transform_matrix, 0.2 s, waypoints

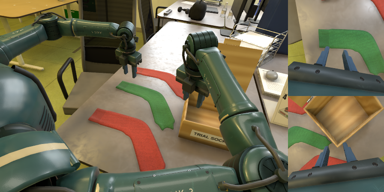R 529 -196 181, 26 -1 -97, -1 -100 1, 41. L 562 150 108, 18 6 -98, 19 -98 -2, 40. Base. Camera 84 -372 532, 59 52 -62, 70 -71 7
right matrix: 0.966 -0.011 0.259 0.529 -0.009 -1.000 -0.008 -0.196 0.259 0.006 -0.966 0.181; gripper: 0.041
left matrix: 0.966 0.186 0.179 0.562 0.178 -0.982 0.057 0.150 0.186 -0.023 -0.982 0.108; gripper: 0.040
base: 0.000 0.000 0.000

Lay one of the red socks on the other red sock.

right matrix: 0.941 -0.012 0.337 0.557 -0.010 -1.000 -0.006 -0.147 0.337 0.002 -0.941 0.176
left matrix: 0.942 0.238 0.235 0.591 0.223 -0.971 0.087 0.178 0.249 -0.030 -0.968 0.100
